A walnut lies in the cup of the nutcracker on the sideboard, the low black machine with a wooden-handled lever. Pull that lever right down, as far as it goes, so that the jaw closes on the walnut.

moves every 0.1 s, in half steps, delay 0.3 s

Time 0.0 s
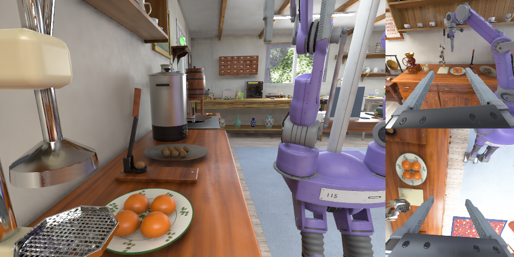C513 R542486347500600500600500491080e591471418 L655474343401511498498496600080e683467442

hold
R490500511497506503500
R471502528491514507500
R451504551486524510500
R435504566485532514500
R422506577481538517500
R415508580480542521500
R413508586480544521500
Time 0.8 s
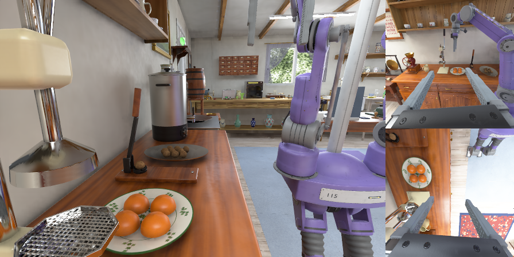C513 R534487354494600493597504478080e595468425 L655474343401511498498496600080e683467442

R410508589482544521500
R408510589483544519500
R408510587483544519500
R408512589485542518500
R408514589485542518500
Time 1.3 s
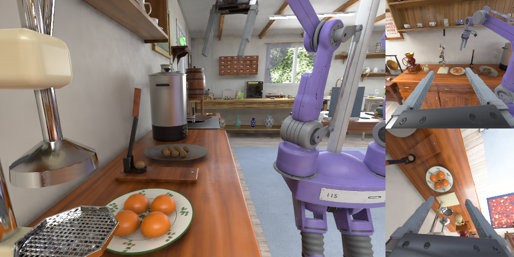C513 R509489380469593482577513437080e611467437 L655474343401511498498496600080e683467442

R406516588486544516500
R407518586488544517500
R405522584488542515500
R405526584488542515500
R404530581489542513500
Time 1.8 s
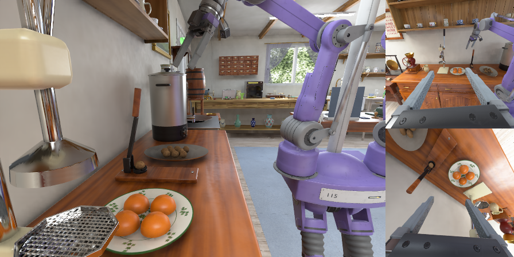C513 R484493404449585485544512411080e613467435 L655474343401511498498496600080e683467442

R403536577490540511500
R410542564490538509500
R419546550491534507500
R437544535494528506500
R453538520495522502500
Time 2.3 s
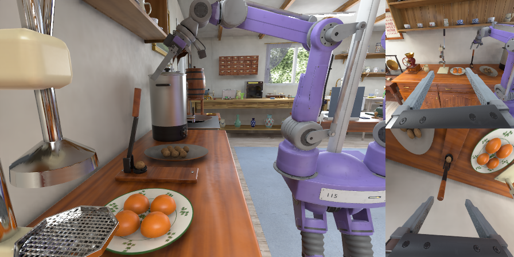C513 R462501423437578497511505401080e605467433 L655474343401511498498496600080e683467442

R472524507497512501500
R489510502
R500502500500502500500
hold
hold
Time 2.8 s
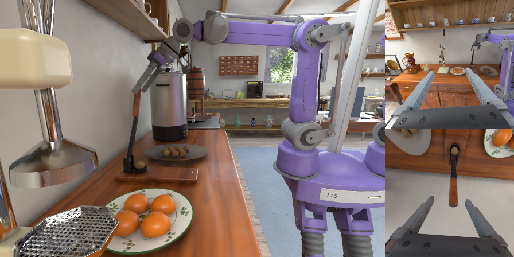C513 R449510430435576505492500400080e594467432 L655474343401511498498496600080e683467442

R498502499500500500462
R490512492
R482520485
R485516488
hold
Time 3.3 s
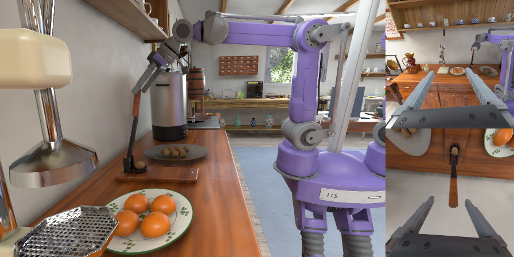C513 R448511430435576506491500400072e593467432 L655474343401511498498496600080e683467442

hold
R502498501500500500460
R500498500500500500460
R500500500500500500460
R500500500500500500462
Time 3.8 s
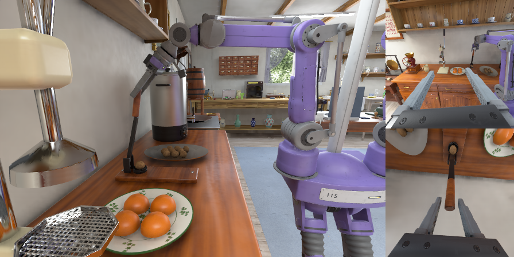C513 R446513428435576506491500400042e591468432 L655474343401511498498496600080e683467442

hold
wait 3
R520506498
R541512497501500498500
R565522495500500494500
R579532493499500491500
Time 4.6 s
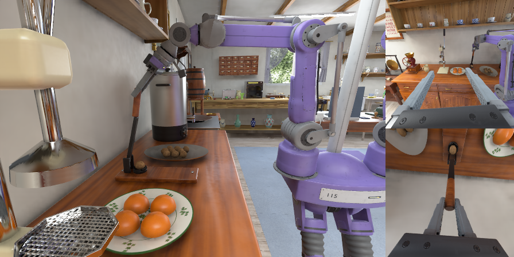C513 R446513428435576506491500400023e591468432 L655474342401511498498496600080e683467442

R587544492500500489500
R589552493499498491500
R587562494501498492500
R582568495501500492500
R576576495499500491500
